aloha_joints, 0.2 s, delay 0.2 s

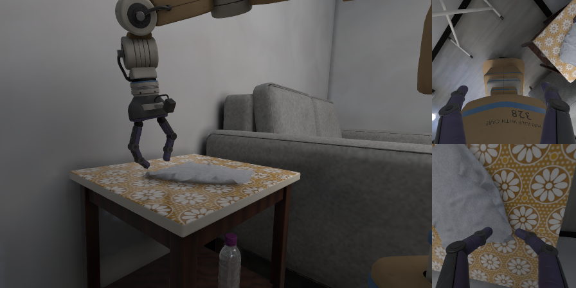R joints 104 33 -124 53 -75 18 68, 475 -453 549, -13 -12 -98, 72 67 -18, 40, tips 0 -29 146, 0 28 147. L joints 170 -11 -104 83 -66 70 -79, 284 -10 919, 0 0 -100, 0 -100 0, 126, tips 0 75 146, 0 -74 147. Torso joints 210. Camera 386 98 650, -9 -99 -11, -100 9 3
[2.960, -0.186, -1.810, 1.446, -1.149, 1.227, -1.374, 1.00, 0.000, 0.075, 0.146, 0.000, -0.074, 0.147, 1.811, 0.569, -2.169, 0.923, -1.301, 0.307, 1.185, 0.31, 0.000, -0.029, 0.146, 0.000, 0.028, 0.147, 0.210]

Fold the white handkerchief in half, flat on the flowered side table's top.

[2.957, -0.185, -1.809, 1.448, -1.149, 1.224, -1.374, 1.00, 0.000, 0.075, 0.146, 0.000, -0.074, 0.147, 1.950, 0.832, -2.153, 1.318, -1.227, 0.226, 1.050, 0.32, 0.000, -0.028, 0.146, 0.000, 0.028, 0.146, 0.210]
